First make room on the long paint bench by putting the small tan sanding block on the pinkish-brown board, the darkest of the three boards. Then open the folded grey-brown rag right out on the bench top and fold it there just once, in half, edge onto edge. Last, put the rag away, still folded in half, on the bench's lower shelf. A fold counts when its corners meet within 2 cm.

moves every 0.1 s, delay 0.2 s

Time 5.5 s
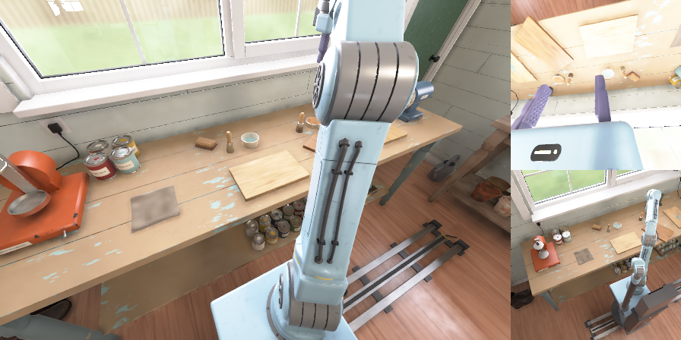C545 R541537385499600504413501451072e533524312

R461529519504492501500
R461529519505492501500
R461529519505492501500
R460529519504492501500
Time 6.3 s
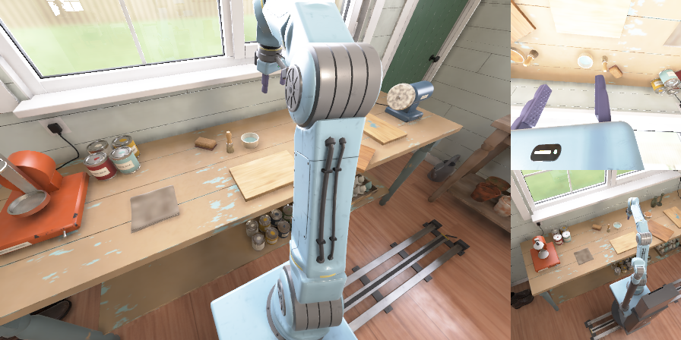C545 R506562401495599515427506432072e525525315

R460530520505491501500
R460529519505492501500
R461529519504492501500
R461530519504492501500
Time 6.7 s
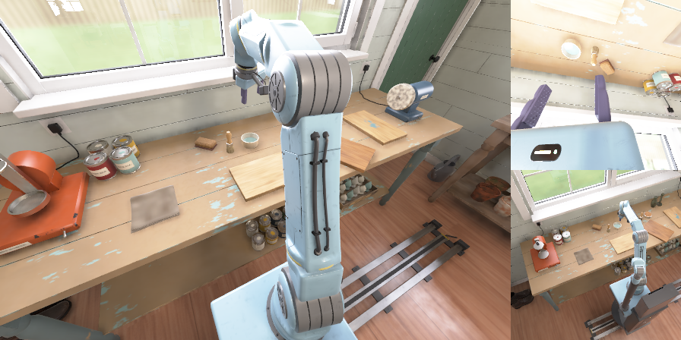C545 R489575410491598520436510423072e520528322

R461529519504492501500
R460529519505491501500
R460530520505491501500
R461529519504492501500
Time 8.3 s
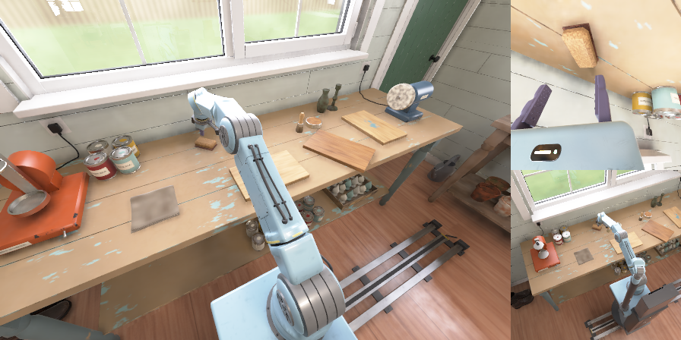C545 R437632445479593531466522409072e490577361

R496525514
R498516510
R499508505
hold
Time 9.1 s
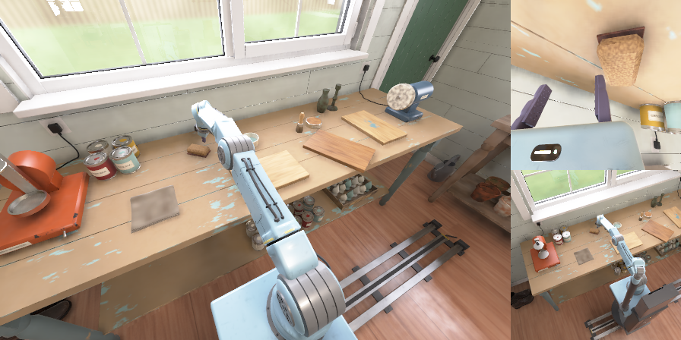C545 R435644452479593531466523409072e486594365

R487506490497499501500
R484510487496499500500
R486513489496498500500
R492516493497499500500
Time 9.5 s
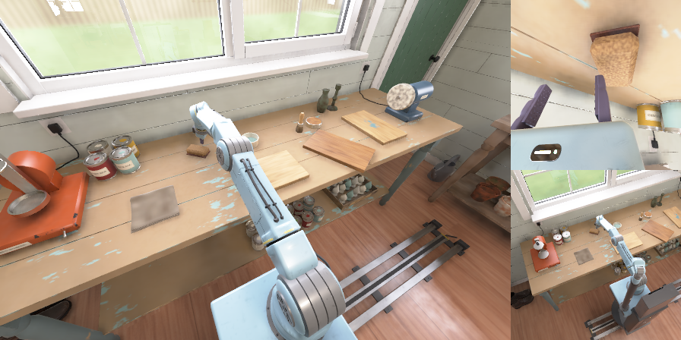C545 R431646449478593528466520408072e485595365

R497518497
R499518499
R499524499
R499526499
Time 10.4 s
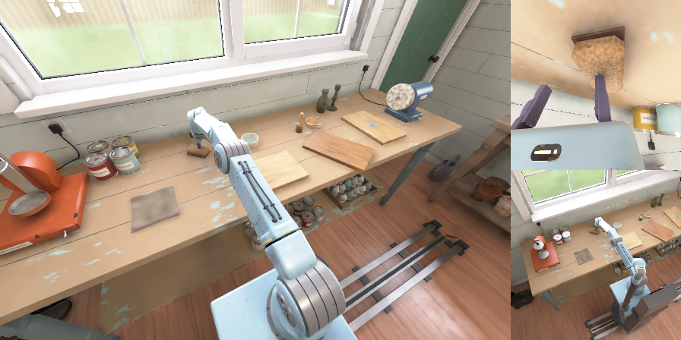C544 R428650448476593526467518407072e482598366

R499498495
R497489492498499498500
R492487487496498497500
R489493481494498496500
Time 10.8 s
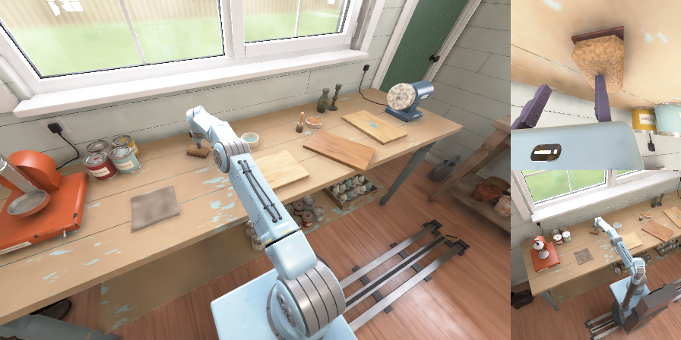C545 R428649446478594524468516407072e483596364

R489499483494498496500
R493499488496499497500
R496500494
hold
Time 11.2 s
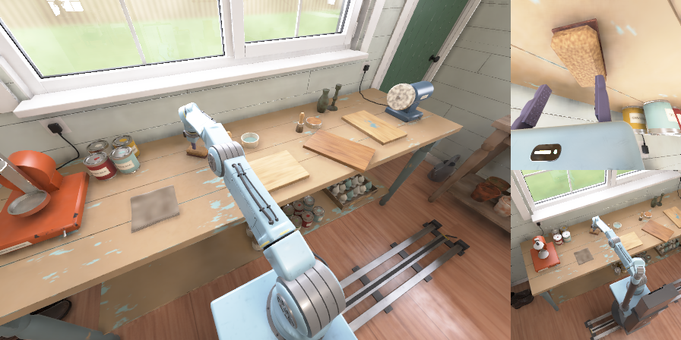C545 R424646439482597517471511405072e478598362

hold
hold
hold
R501507498
R502514497501500501500
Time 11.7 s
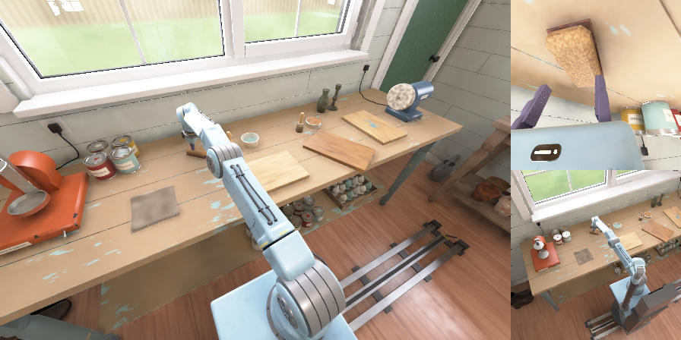C545 R424646438483597516471510405072e477599362

R502517497
R501517499
R500517500
R500514500
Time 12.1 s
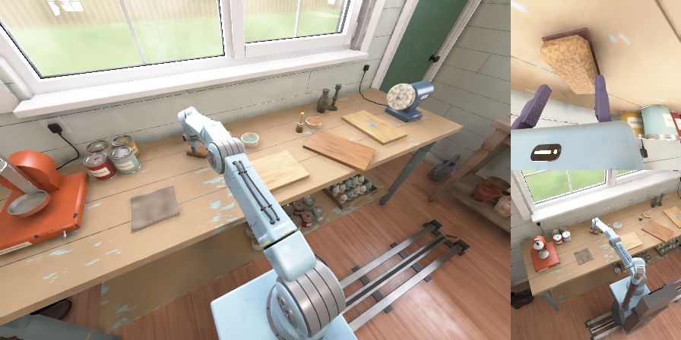C545 R424651437482597516471511405072e479594362

hold
R500503500
hold
hold
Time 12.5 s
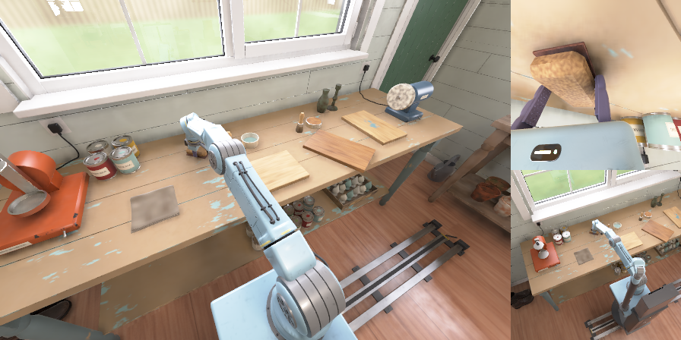C545 R424657437482597517471511405072e479596362

R500501500
R500503500
R500505500
R500505500
R500505500
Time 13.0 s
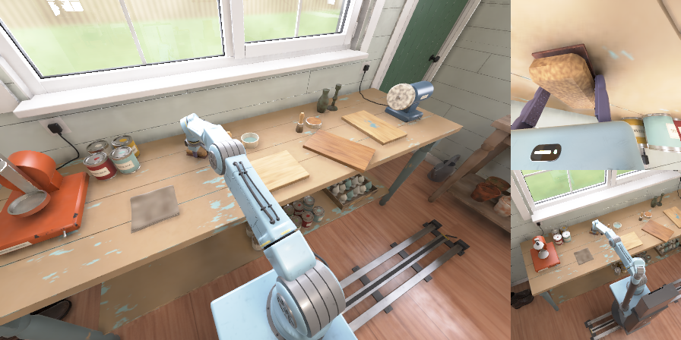C545 R424658437482597517471511405072e479596362

R500505500
R500500500
hold
hold
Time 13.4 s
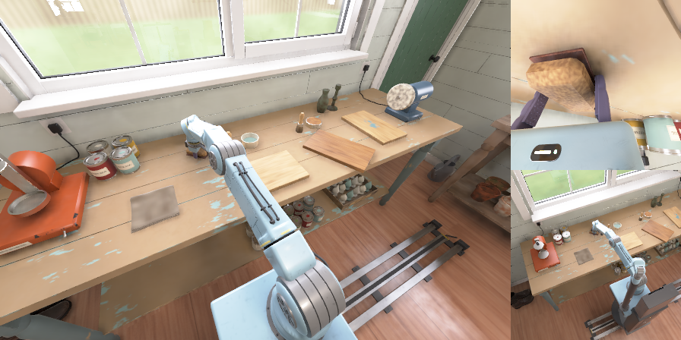C545 R424659437482597517471511405072e479597363

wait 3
R500499501500500500471
R500498502
R500498502
hold
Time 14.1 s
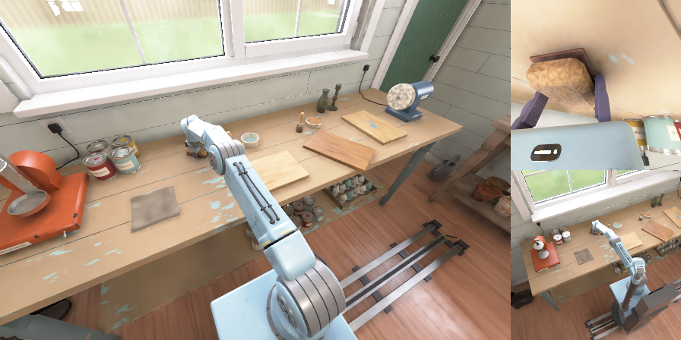C545 R424659437482597516471511405071e479597363

hold
hold
hold
R502490496
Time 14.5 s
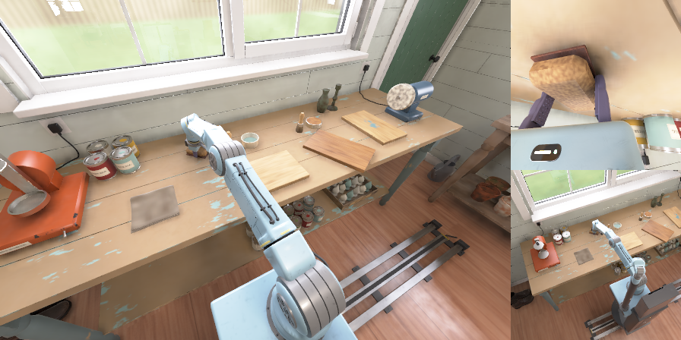C545 R424658438482597517471511405060e479597363

R504479491
R509475483500500501500
R514482475499500501500
R519487468497500501500
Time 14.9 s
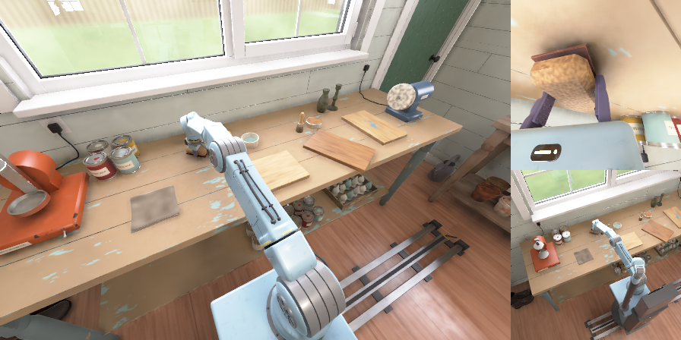C545 R425654436482597516471511405059e481591362

R521490463496500501500
R524493460496500501500
R527493458496499501500
R534493460496500501500
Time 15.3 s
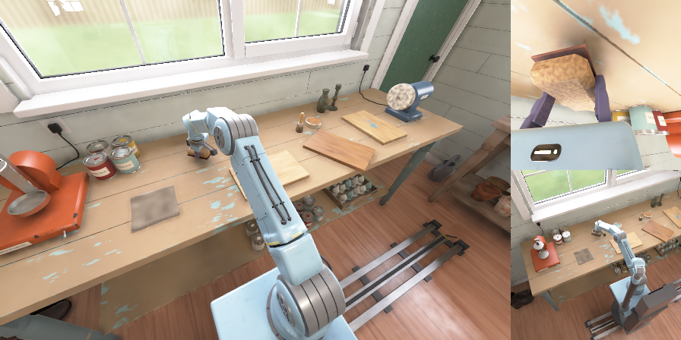C545 R434647421480597513471506405059e492565354

R541494468496503501500
R548496479497506500500
R551497491498508500500
R553499500499509500500
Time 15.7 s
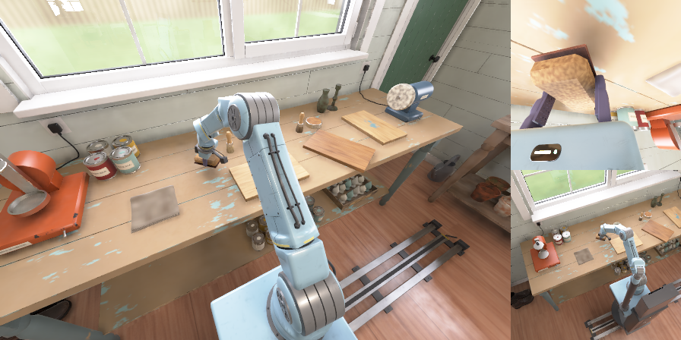C545 R447645407479597509469502405059e501553349

R554500507500509500500
R554500509500510500500
R554500510500510500500
R553499510500509500500
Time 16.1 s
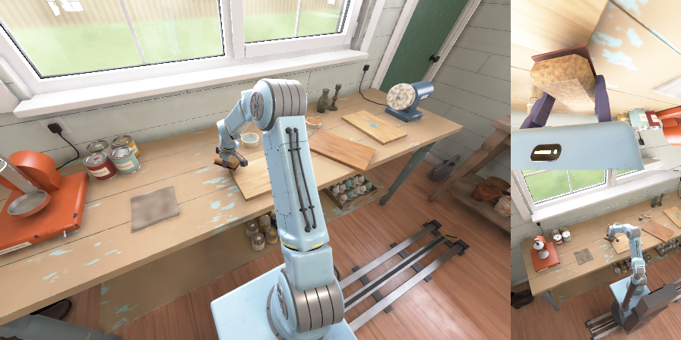C545 R469645405480597510457500410059e514546345

R553499511500509499500
R553500511500508499500
R552501511500506500500
R553501512500504500500
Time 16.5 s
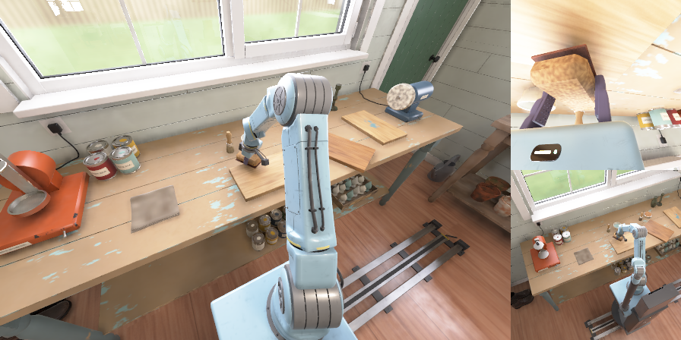C545 R493644410481597513445500417059e525543345

R552500513
R552500514
R552500514
R552501515
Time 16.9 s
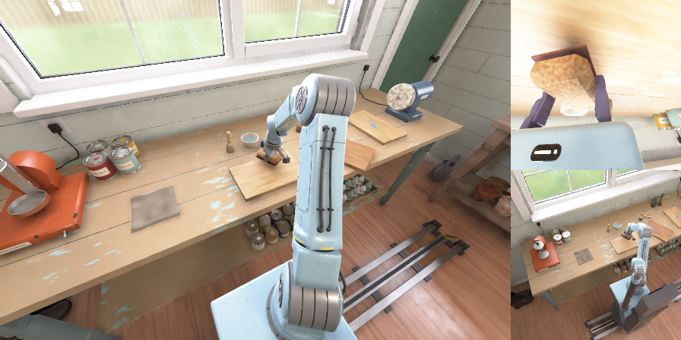C545 R518645416483598514440500420059e541545346

R552501515
R552501515
R551500515
R551500516
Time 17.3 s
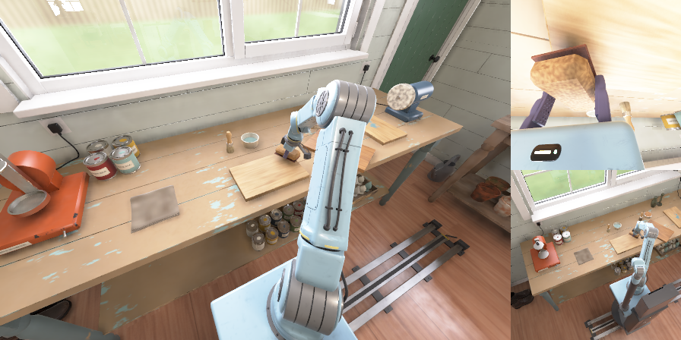C545 R538645421483598514440500420059e550549348

R552501516
R552501515
R552501515
R551501515
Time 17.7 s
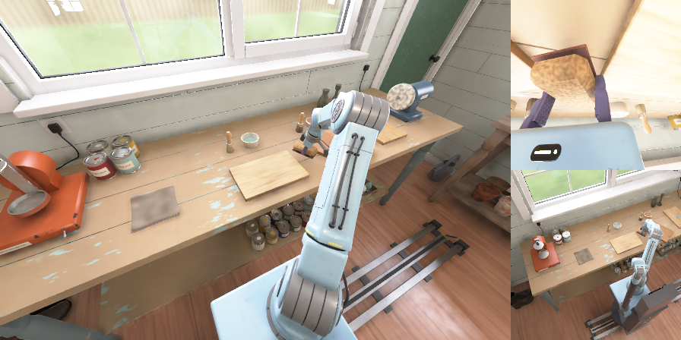C545 R561645428483598514440500420059e561556350

R552501515
R550501514
R548501514
R543502513
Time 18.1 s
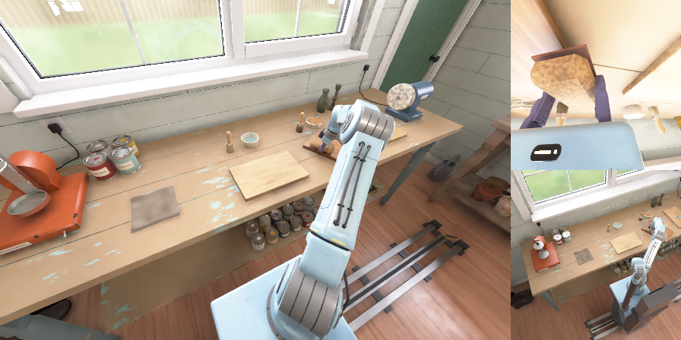C545 R583646434483598514440500420059e571568354

R535506511
R526510508
R513514504
R504514501
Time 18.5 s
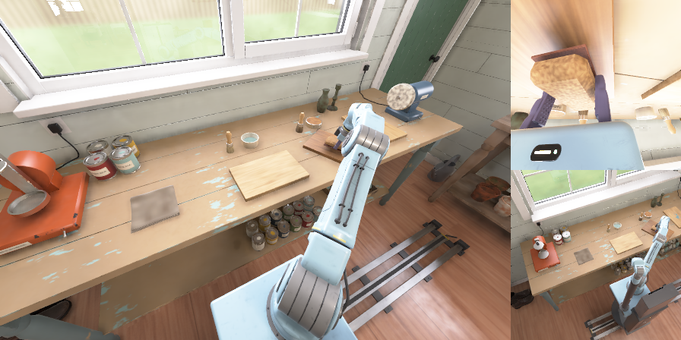C545 R602647440483598514440501420059e578585359

R500509500
hold
hold
R500500500500500501500
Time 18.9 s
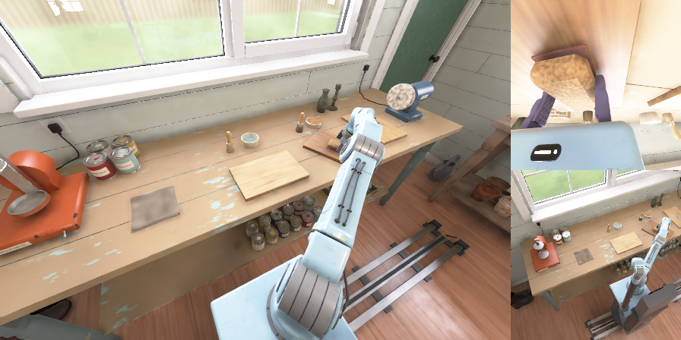C545 R605652441483598514440501420059e580591361

R500501500
R500503500
R500500500500500500500
hold
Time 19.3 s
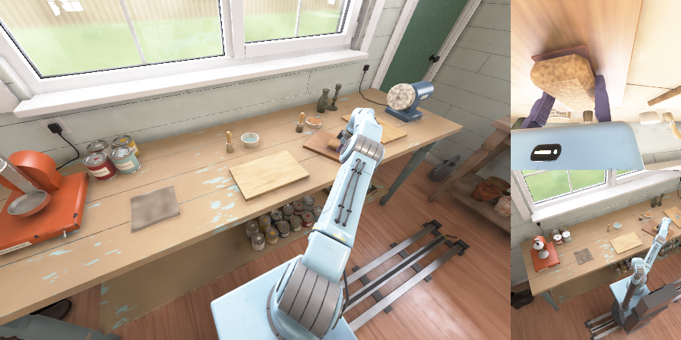C545 R605652441482597514440500420059e580592361

hold
hold
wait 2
R499499499500500500510
R498500498500500500513
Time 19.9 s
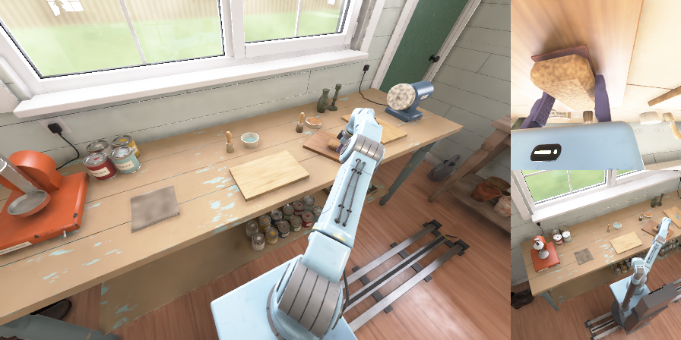C545 R605652441483597514439500420059e580592361

R498499498
R499496499
R500487500
R500478500
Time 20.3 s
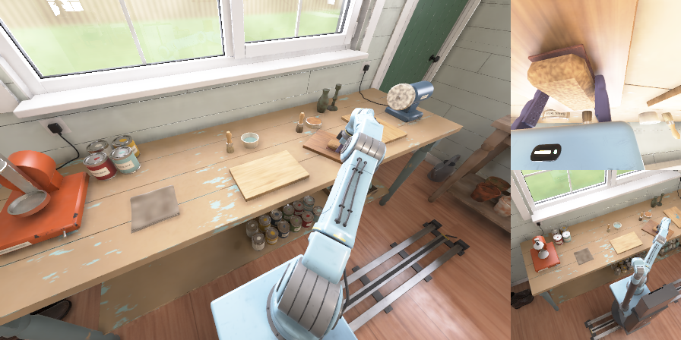C545 R605652440482597514439500420072e580590360

R499468500
R497462499500501500500
R488463495499504500500
R478473490498508500497
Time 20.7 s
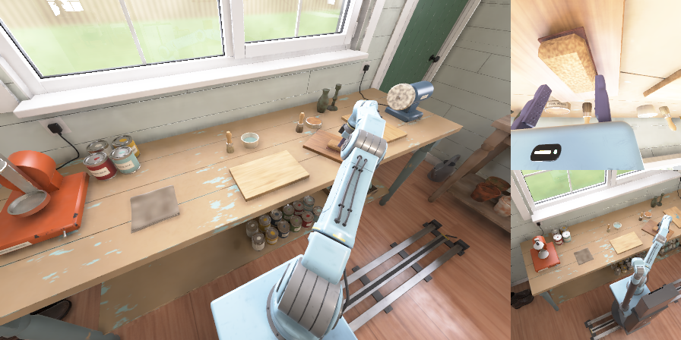C545 R604641440483597514439501421072e579587359

R469485487498512500500
R465494484498515501496
R460498482498516500500
R456499480498517500500
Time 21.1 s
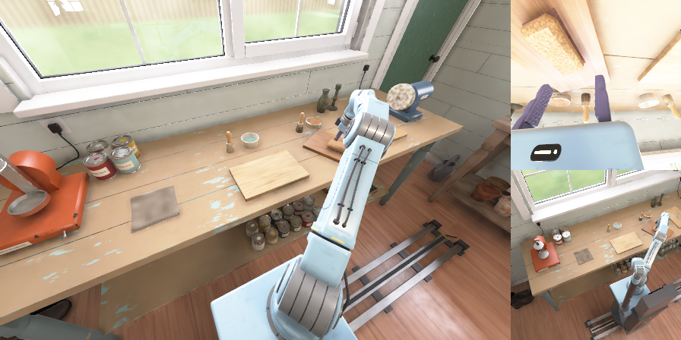C545 R592631435484598514427498432067e572566353

R453499479498518500500
R453500479497519500496
R453500479497518500500
R453500479497518500500
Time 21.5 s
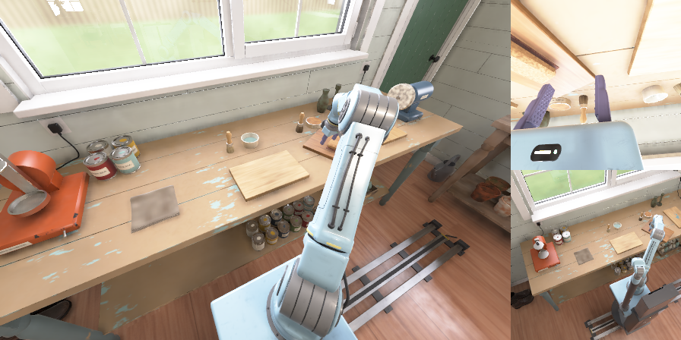C545 R572631426488598515411496454063e559550346

R454500479497518500500
R453500480497518501496
R453500480497518500500
R453500479497519500500
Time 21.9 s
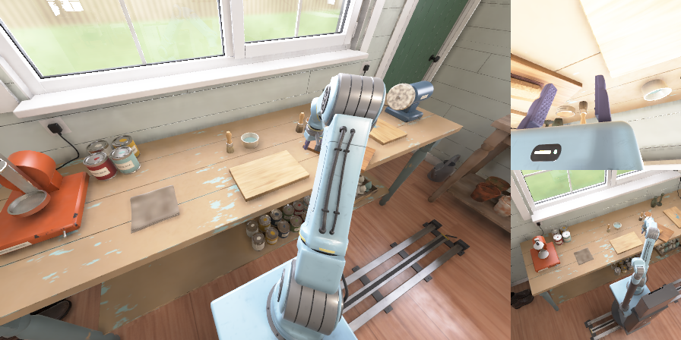C545 R555631418491599514403495477060e548543341

R452500479497519500500
R453500480498518500496
R454500480498518500500
R453501479497518500500
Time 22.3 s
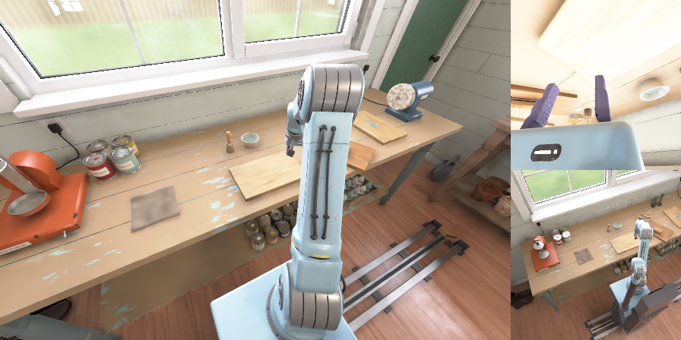C545 R534631409495599513400494505056e534536336

R453500479497518500500
R453500479497518500496
R453500479497518500500
R453501479497519500500
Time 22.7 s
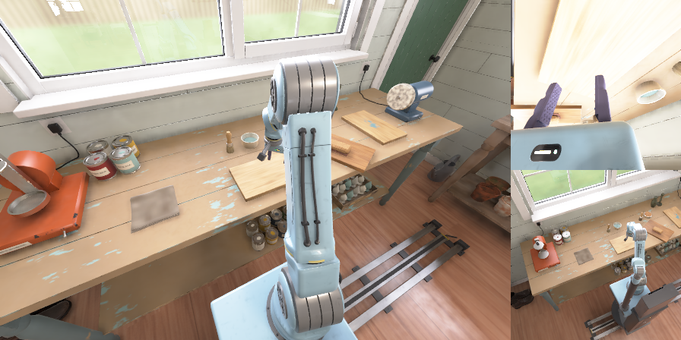C545 R511631399498599510406494535051e518532329

R453501479498519501500
R452500479498518501496
R453500480497518500500
R452500480497518500500
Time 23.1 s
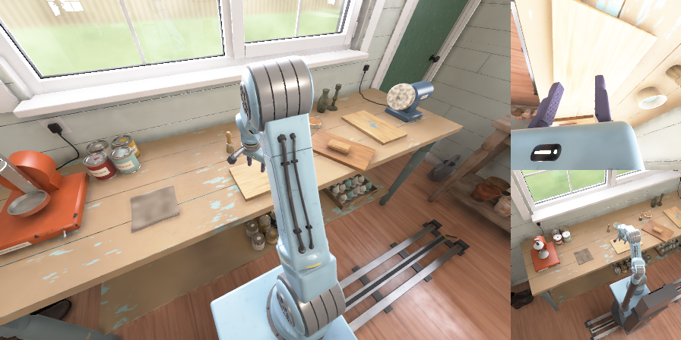C545 R491632390499600507420495560047e506532323

R453500479498518500500
R454500479498518500496
R455501480498518501500
R459501483498516501500
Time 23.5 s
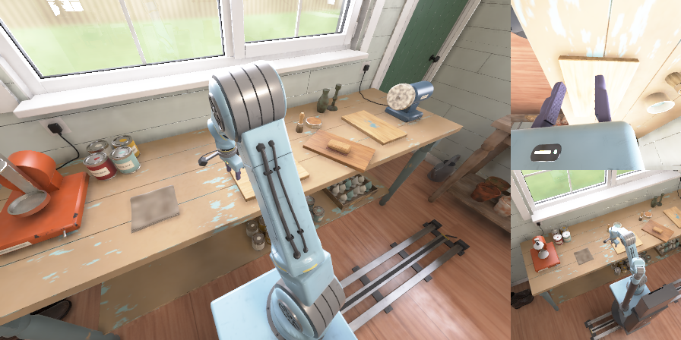C545 R473632382500600504436497577045e497532320

R468500486498512500500
R478500490499508500500
R488500494499505500500
hold
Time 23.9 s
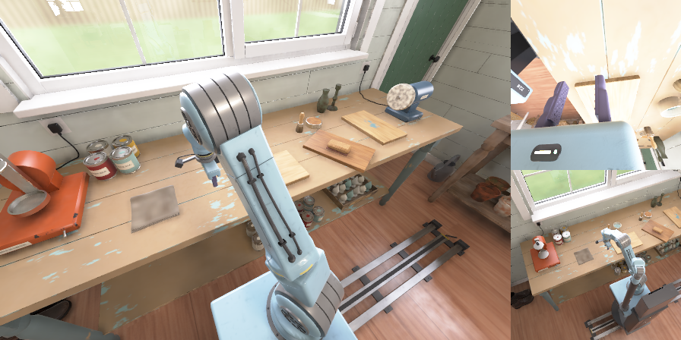C545 R457632375500600501454500589043e488534316

R499500500
R500500500
hold
B500504500
B500513500
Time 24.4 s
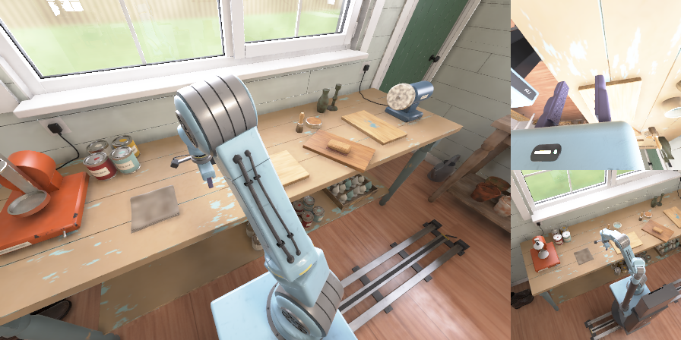C545 R455632374500600500457500590043e486535315

B500526500
B500539500
B500549500
B500556500
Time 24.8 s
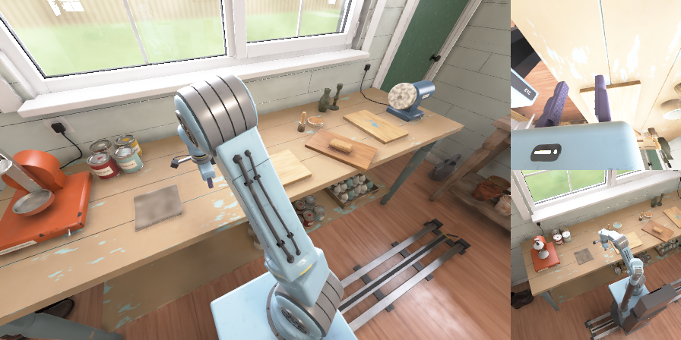C545 R455632374500600500457500590043e484535314

B500560500
B500562500
B500559500
B500553500
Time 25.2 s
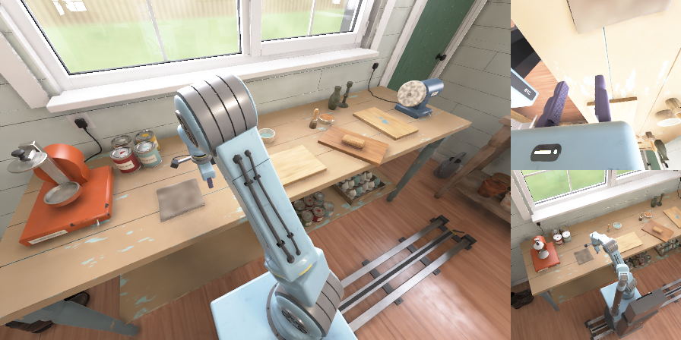C545 R455632374500600500457500590043e486535315

B500545500
B500535500
B500523500
B500510500
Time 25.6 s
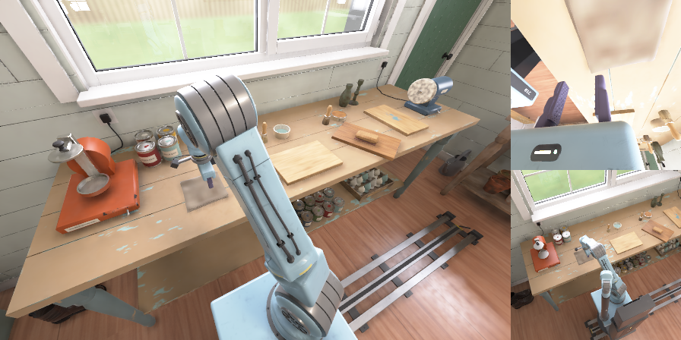C545 R455632374500600500457500590043e487535315

hold
hold
hold
hold
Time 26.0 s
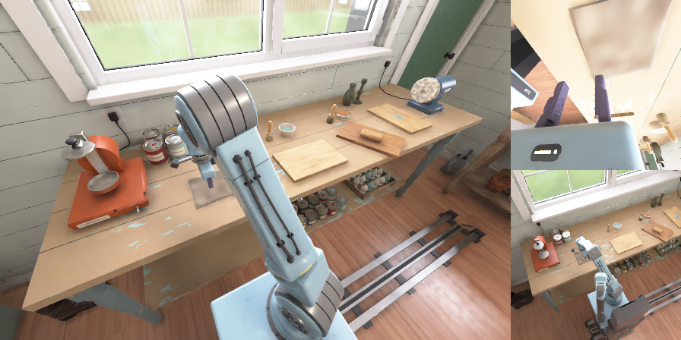C545 R455632374500600500457500590043e486535315

hold
R500509500
R500518500
R501524500
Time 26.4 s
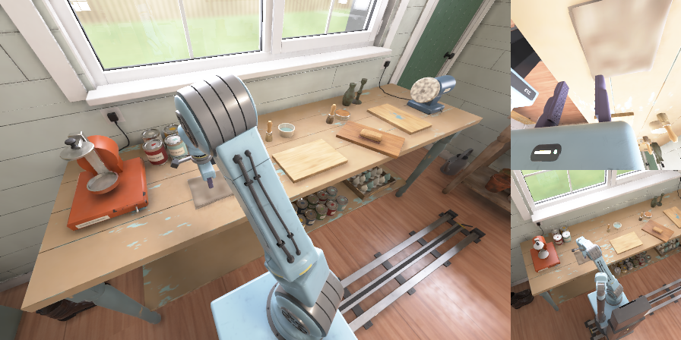C545 R455632374500600500457500590043e486535315

R501524499
R501519499
R500514500
hold
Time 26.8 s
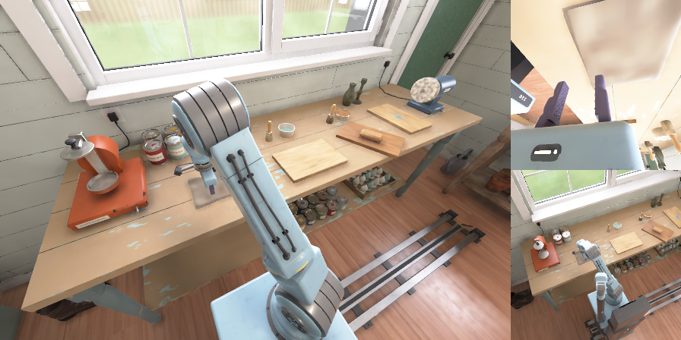C545 R455642373500600500457500590043e483538318

R500502500
hold
hold
R499511499499500500500
R498521498497500499500
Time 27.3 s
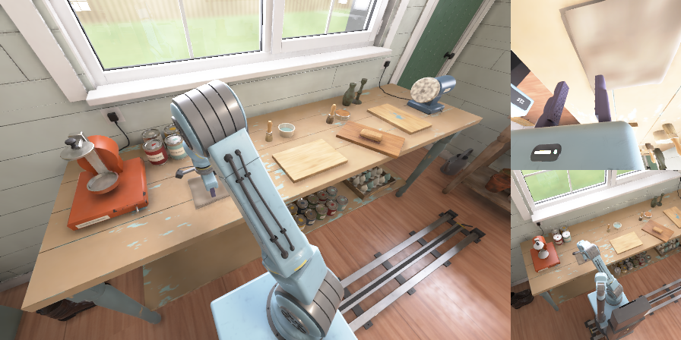C545 R455645374500600500457500590043e482539320

R498524498497500498500
R499521499498500499500
R500517499
R500513500
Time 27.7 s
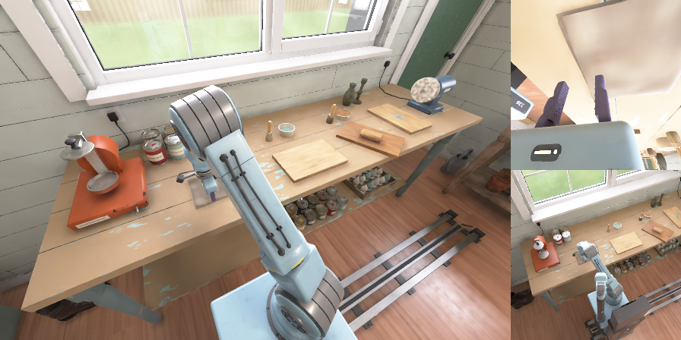C545 R455652373502600497457504590043e479543323

R500507499
hold
hold
R500500500
